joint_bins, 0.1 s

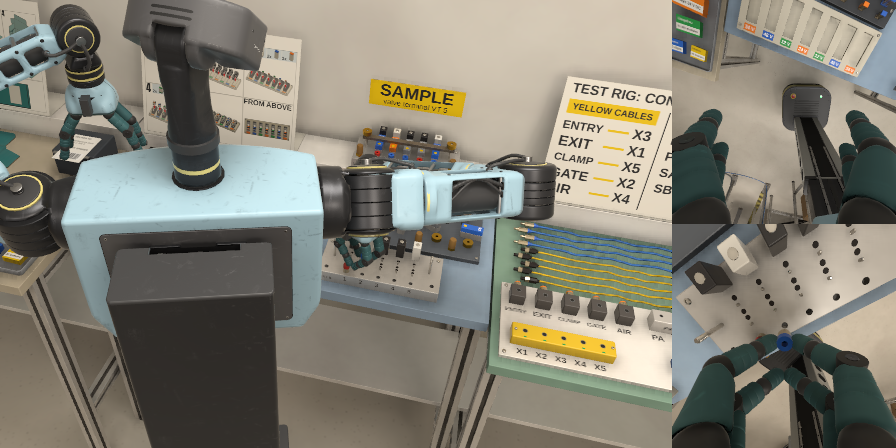R joints 54 83 -83 137 -115 74 16, 301 -277 76, 1 0 -100, -75 -66 0, 9, tips 18 -12 131, 19 14 131, -19 7 128, -19 -7 128. L joints 104 60 -78 124 -70 106 -23, 361 204 341, 0 0 -100, 0 -100 0, 112, tips 19 66 131, 19 -66 131, -19 -66 131, -19 66 131. Torso joints 799. Base. Camera -620 -89 992, 75 -11 -66, -11 -99 4

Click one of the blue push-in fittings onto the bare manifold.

127 126 127 126 126 127 128 0 128 128 128 128 128 128 128 128 128 128 128 128 128 128 128 128 128 128 128 255 128 128 128 128 128 128 128 128 128 128 128 128 128 128 128 128
